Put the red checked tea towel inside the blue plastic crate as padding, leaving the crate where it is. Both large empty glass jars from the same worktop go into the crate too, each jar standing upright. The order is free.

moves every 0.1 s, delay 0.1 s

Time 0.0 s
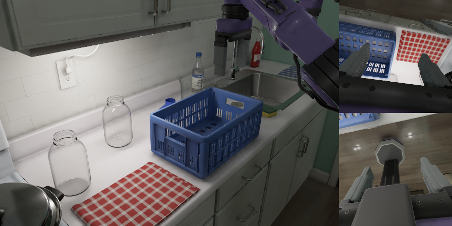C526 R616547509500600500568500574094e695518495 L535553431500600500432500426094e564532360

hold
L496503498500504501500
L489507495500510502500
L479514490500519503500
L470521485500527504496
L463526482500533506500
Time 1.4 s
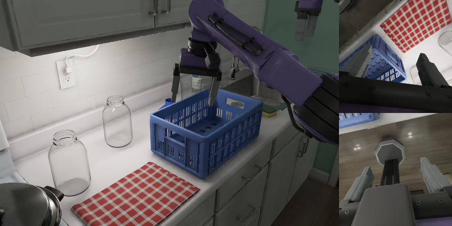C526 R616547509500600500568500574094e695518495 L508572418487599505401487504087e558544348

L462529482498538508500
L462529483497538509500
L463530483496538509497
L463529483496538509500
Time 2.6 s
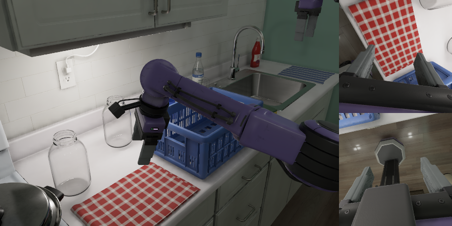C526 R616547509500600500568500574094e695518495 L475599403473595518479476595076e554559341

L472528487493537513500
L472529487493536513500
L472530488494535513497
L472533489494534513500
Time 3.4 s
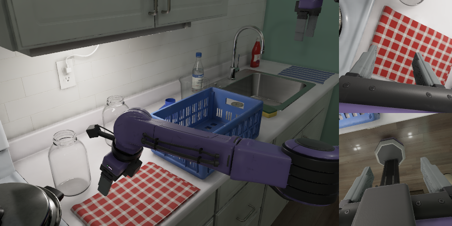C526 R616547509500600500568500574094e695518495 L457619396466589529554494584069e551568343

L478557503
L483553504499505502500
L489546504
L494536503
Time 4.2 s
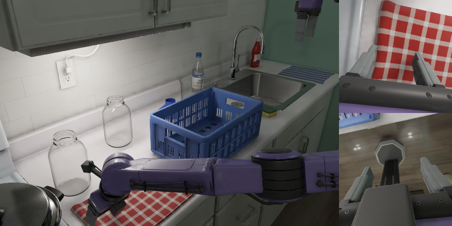C526 R616547509500600500568500574094e695518495 L448647396466588532568500573069e546582358

hold
hold
hold
L501503500
L501507500
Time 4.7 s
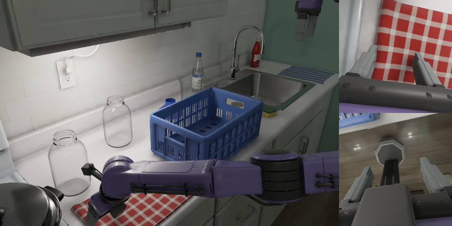C526 R616547509500600500568500574094e695518495 L448648396466588532568500573069e546582358

L501510500
L500509500
L500507500
L500506500500500500497
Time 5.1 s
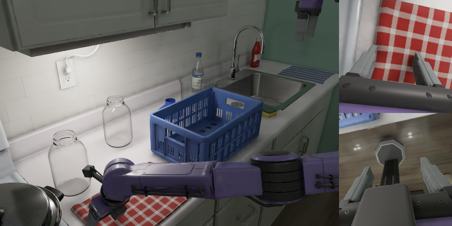C526 R616547509500600500568500574094e695518495 L448649396465588532568500573069e546583358

hold
L500505500
hold
L500504500500500499486
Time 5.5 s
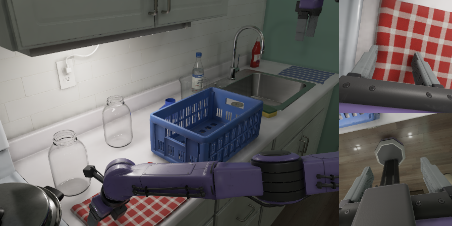C526 R617547509500600500568500574094e695518495 L448649396464588532568501573066e546583358

hold
L500505500500500499485
hold
L501504501500500499485
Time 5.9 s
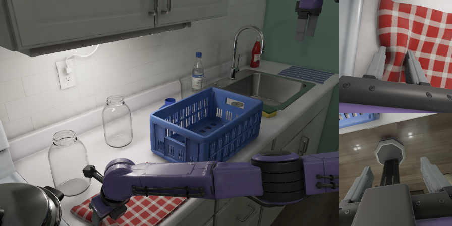C526 R617547509500600500568500574094e695518495 L448649396464588532568501574038e546583358

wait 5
L500504500
hold
hold
hold
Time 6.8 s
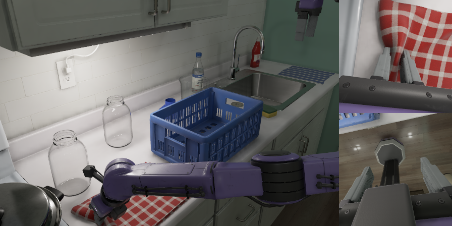C526 R616547509500600500568500574094e695518495 L448649396465588532568501574023e546583358

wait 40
L500505501500500499490
L500505501500500499490
L500504501500500499493
hold
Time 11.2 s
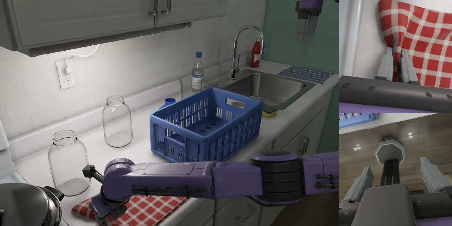C526 R617547509500600500568500574094e695518495 L448649396465588532568501574015e546583359

L500504500500500499494
L500504500500500499494
L501505500500500499495
L500505500500500500495
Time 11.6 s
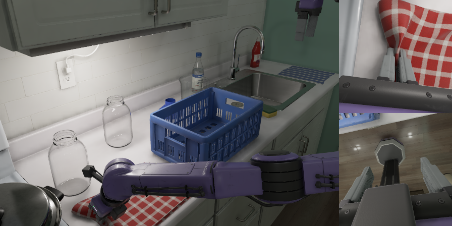C526 R616547509500600500568500574094e695518495 L448649396465588532568500574010e546583359

L500505500500500500495
hold
hold
L502490503
L506478507
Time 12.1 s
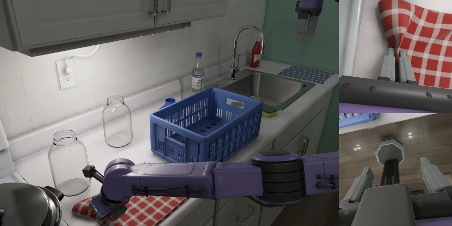C526 R617547509500600500568500574094e695518495 L448649396465588532568501574010e546583358

L510460512
L515446517
L520439523
L524438531
